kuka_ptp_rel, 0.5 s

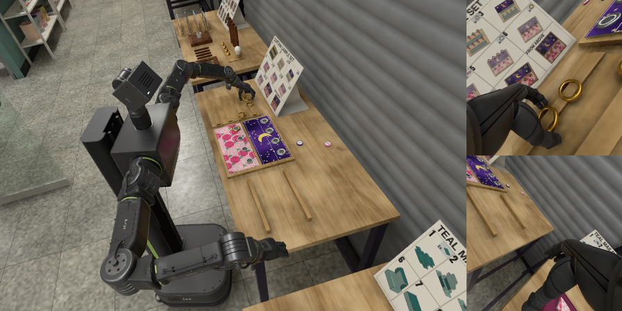R joints 116 88 -107 100 107 -64 -25, 470 -420 198, 0 0 -100, 82 57 0, 81, tips 13 -10 103, 18 89 104, 3 89 105, -11 90 102, -24 88 86. L joints 59 92 -93 60 147 -34 -60, 381 690 4, 2 0 -100, -100 -6 -2, 54, tips 13 -6 105, 20 -72 106, 5 -73 105, -8 -34 55, -18 -33 50. Torso joints 697. Base. Camera 499 -860 1065, -12 71 -70, 99 4 -13

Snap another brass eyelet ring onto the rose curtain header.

L: PTP_REL {A1 -0.07, A2 0.02, A3 -0.09, A4 0.01, A5 0.26, A6 0.06, A7 -0.22}
L: GRIP(44.6)
L: SET_thumb({thumb_x 0.0, thumb_y -4.1, thumb_z 0.0})
L: SET_index({index_x 0.0, index_y 5.1, index_z 0.0})
L: SET_middle({middle_x 0.0, middle_y 4.7, middle_z 0.0})
